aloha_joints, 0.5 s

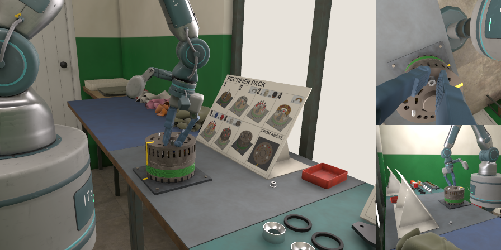R joints -19 28 128 14 37 -69, 360 151 133, -25 7 -97, -93 24 26, 17. Torso joints 255. Camera 328 -631 399, 10 96 -27, 99 -11 0
[-0.328, 0.487, 2.243, 0.250, 0.642, -1.207, 0.19, 0.255]

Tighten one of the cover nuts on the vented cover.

[-0.370, 0.507, 2.202, 0.116, 0.689, -1.416, 0.19, 0.255]
